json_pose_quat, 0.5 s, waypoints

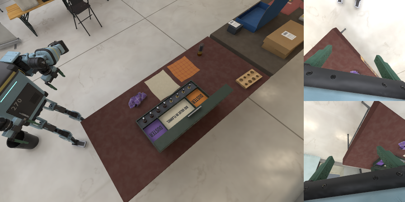R 431 -218 1204, 34 0 -94, 0 100 0, 110. L 397 171 1201, 0 0 -100, 0 100 0, 110. Base. Camera 1295 -233 2036, -19 42 -89, 97 25 -9
{"right": {"position": [0.431, -0.218, 1.204], "rotation": [0.174, 0.003, 0.985, 0.002], "gripper": 0.110}, "left": {"position": [0.397, 0.171, 1.201], "rotation": [0.000, 0.001, -1.000, 0.000], "gripper": 0.110}, "base": [0.000, 0.000, 0.000]}

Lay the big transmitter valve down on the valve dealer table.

{"right": {"rotation": [0.174, 0.003, 0.985, 0.001]}, "left": {"position": [0.397, 0.170, 1.201], "rotation": [0.000, 0.001, -1.000, 0.001]}, "base": [0.008, 0.084, -0.210]}
